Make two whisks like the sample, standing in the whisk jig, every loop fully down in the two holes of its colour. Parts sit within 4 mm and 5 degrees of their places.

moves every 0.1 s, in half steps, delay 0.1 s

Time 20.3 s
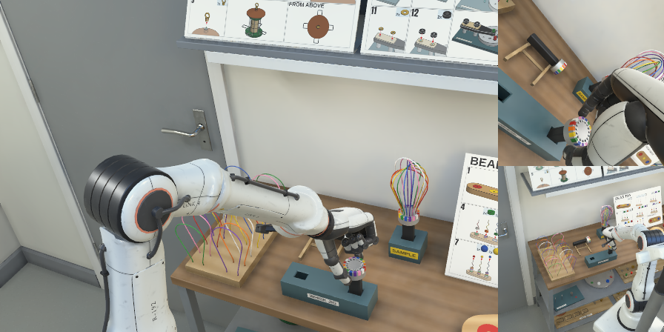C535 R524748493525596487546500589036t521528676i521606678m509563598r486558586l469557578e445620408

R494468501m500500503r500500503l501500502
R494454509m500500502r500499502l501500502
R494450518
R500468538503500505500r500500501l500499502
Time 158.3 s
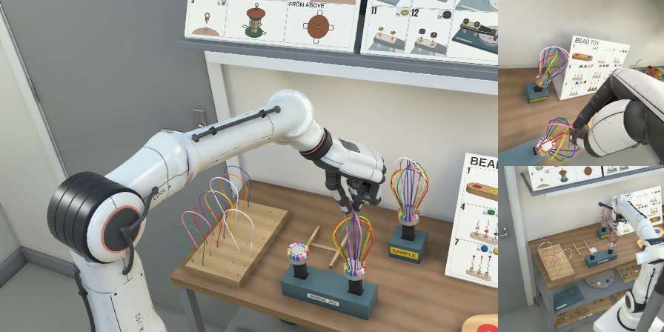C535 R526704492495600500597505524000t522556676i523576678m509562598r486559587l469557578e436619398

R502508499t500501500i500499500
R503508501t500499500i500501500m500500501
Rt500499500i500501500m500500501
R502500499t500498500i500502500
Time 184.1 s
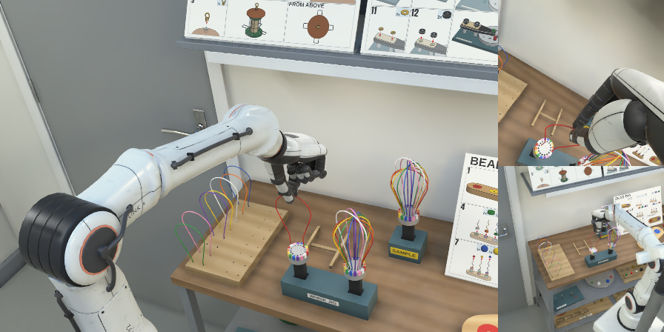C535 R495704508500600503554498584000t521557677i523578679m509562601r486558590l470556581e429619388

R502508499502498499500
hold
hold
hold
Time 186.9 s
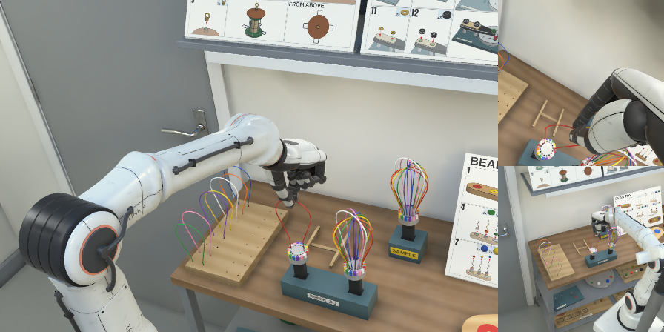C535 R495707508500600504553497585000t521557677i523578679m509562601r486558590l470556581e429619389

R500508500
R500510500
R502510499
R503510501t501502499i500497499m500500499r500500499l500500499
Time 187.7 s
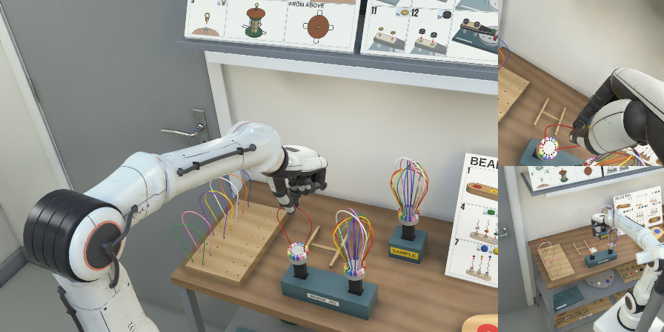C535 R495712508500600504553497585000t521557677i523578679m509562600r486558589l470556580e430619390

Rt500497500i500503500
Rt500493500i499505500m500500501r500500501l501500501
Rm500500503r500500502l501500502
Rr500500503
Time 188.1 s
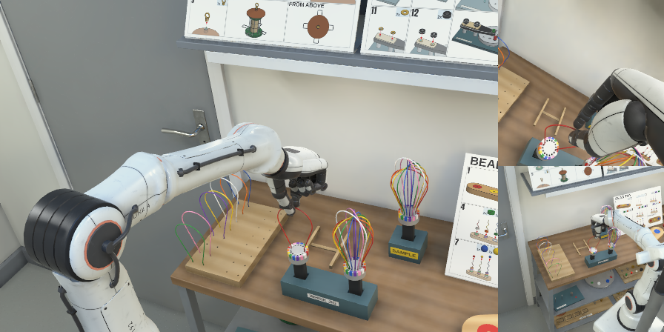C535 R495713508500600504553497585000t521553677i523582679m509562601r486558590l469556581e430619390

Rm500500503l500500502
R498484501t500500499
R498464504r500500501
R483460529
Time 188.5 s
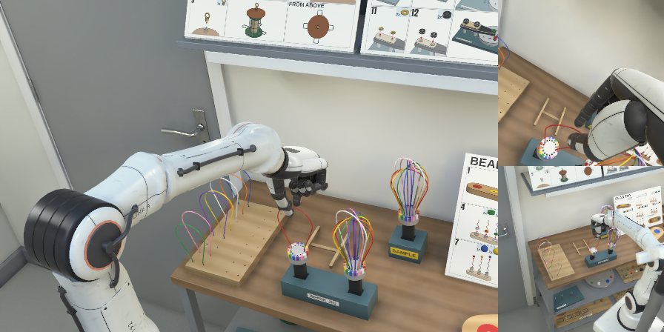C535 R495712508500600504553497585003t521549677i522584679m509562605r486558593l470556584e430619390

R465470564
R448492591498500501500
R441506602498500501500
R441520602498500501500
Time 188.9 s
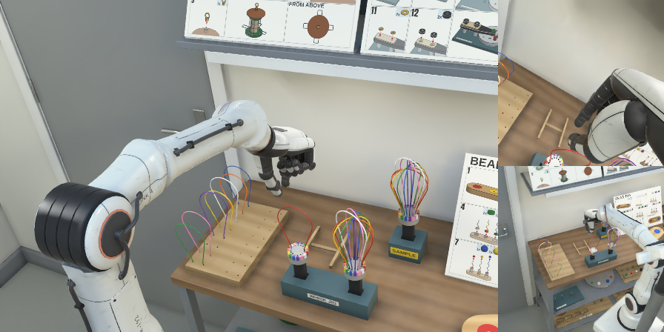C535 R488706521500600503553497584003t521549676i522584679m509562605r486558593l470556584e434619396

R442532604
R443540601500500500500
R442540600
R444538599
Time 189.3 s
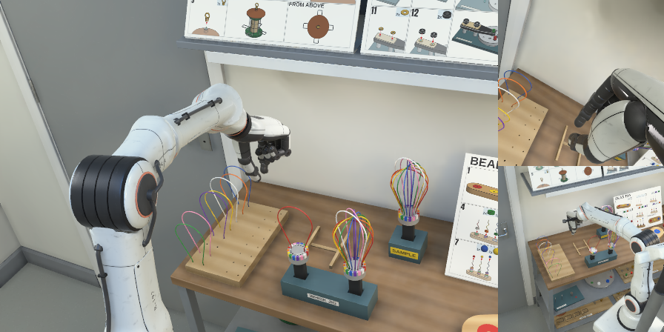C535 R477711541500600501554499584003t521549676i522584679m509562605r486558594l470556584e438621415

R444538599503500501500
R445538598
R449534588503500501500
R458528573503500501500
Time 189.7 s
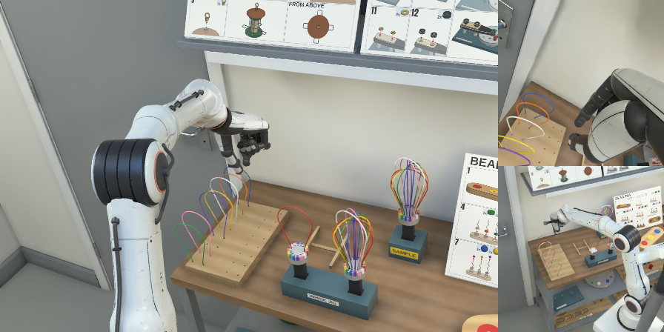C535 R463721565500600500554500584003t521549676i522584679m509562605r486558594l470556584e438628435

R469524557
R476520545503500501500
R482518535
R488512522
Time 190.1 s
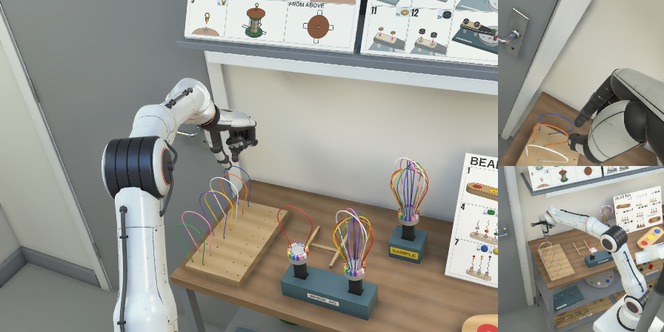C535 R455727579500600499554501584003t521549676i522584679m509562605r486558594l470556584e436636448

hold
hold
hold
hold
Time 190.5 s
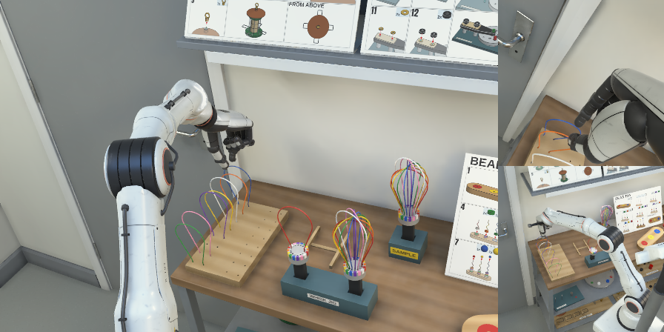C535 R453729582500600500554500584003t521549676i522584679m509562605r486558594l470556584e436638451

hold
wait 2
R502496496
hold
hold
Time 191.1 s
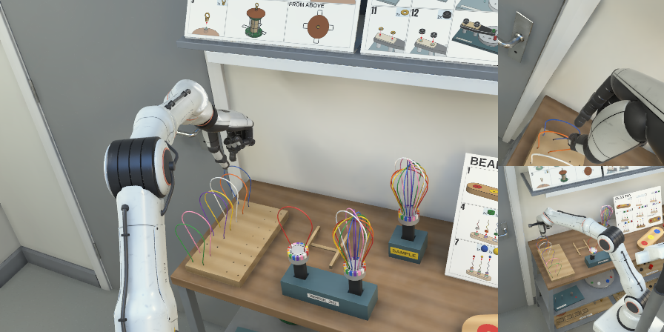C535 R453729582500600500554500584003t521549676i522584679m509562605r486558594l470556584e436638451

hold
R499512494
R496524490
R497530492
R501526497
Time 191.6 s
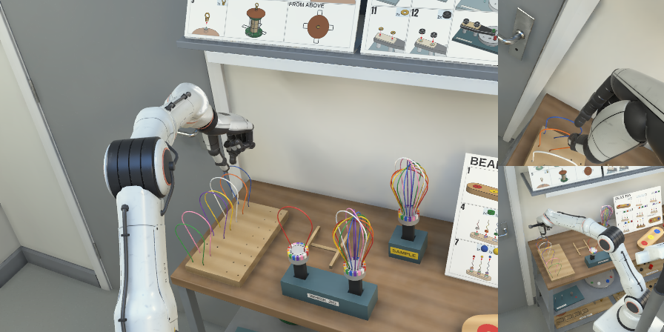C535 R453732581500600500554500584003t521549676i522584679m509562605r486558594l470556584e436638451

R502528499
R502526499
R501522497
R501516497
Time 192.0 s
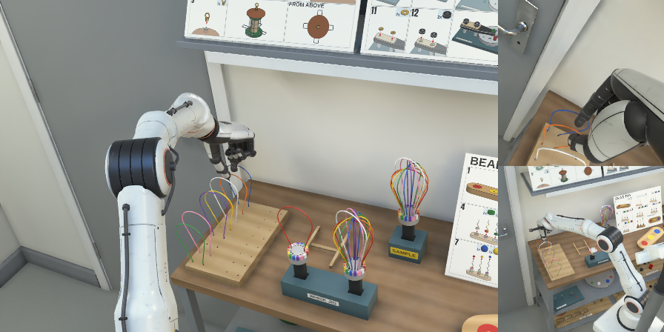C535 R453738581500600500554500584003t521549676i522584679m509562605r486558594l470556584e436639452

hold
hold
hold
Rt500504500i501493499
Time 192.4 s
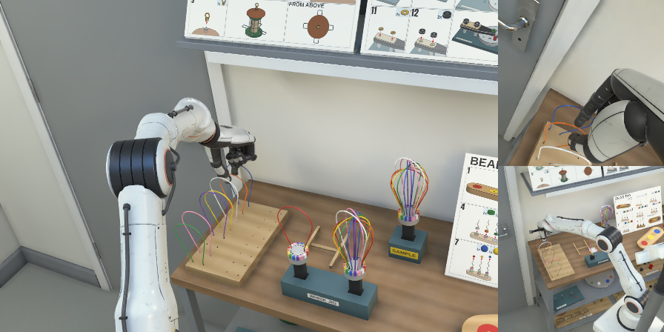C535 R453740581500600500554500584003t521549676i522584679m509562605r486558594l470556584e436640453

hold
Ri501494500
Rt500503500i500496500
Rt500503500i500495500
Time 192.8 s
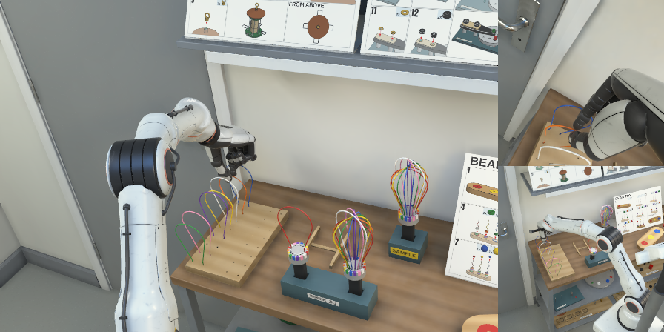C535 R453740581500600500554500584000t521553676i523578678m509562605r486558594l470556584e436640453

Rt500504500
Rt500501500i500498499
Rt500501499i500498499m500500498r500500498l501500499
Rm500500496r500500497l501500497
